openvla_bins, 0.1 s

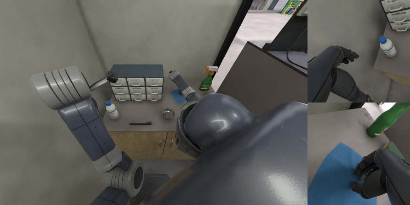R 246 -76 871, 1 69 73, 94 -25 22, 11, tips 15 33 124, 21 62 125, 4 55 125, -13 58 121, -27 59 109. L -235 43 408, 0 67 74, 71 53 -47, 96, tips 15 12 123, 21 -106 124, 4 -106 125, -13 -107 122, -28 -104 102. Head -45 48. Camera 614, 0 -67 -75

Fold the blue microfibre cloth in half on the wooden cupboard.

128 128 128 128 128 128 7 128 130 128 128 128 128 128 127 128 128 127 128 128 127 128 128 128 128 128 128 128 255 128 128 128 128 128 128 128 128 128 128 128 128 128 128 128 128 128
